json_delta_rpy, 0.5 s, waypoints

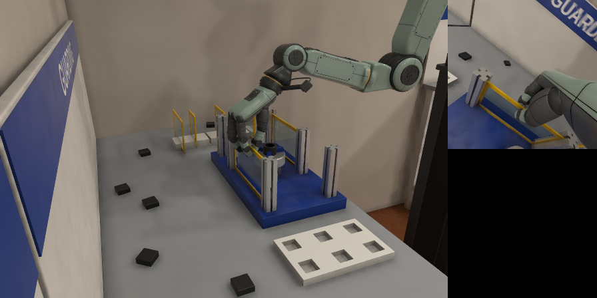R 646 50 147, 3 5 -100, 99 17 4, 0, tips 20 46 149, 27 64 150, 6 64 149, -16 62 146. Base. Camera 900 873 532, -20 -89 -41, -97 23 -4

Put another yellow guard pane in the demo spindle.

{"arm": {"position": {"x": -0.1, "y": 0.0, "z": -0.3}, "grip": 0.12, "thumb": {"thumb_x": 0.0, "thumb_y": -8.2, "thumb_z": -0.9}, "index": {"index_x": 0.2, "index_y": 10.2, "index_z": -0.7}, "middle": {"middle_x": 0.0, "middle_y": 8.8, "middle_z": 0.3}, "ring": {"ring_x": -0.1, "ring_y": 10.9, "ring_z": 0.2}}, "base": {"forward": -0.2, "left": 0.0, "turn_left": 0.0}}
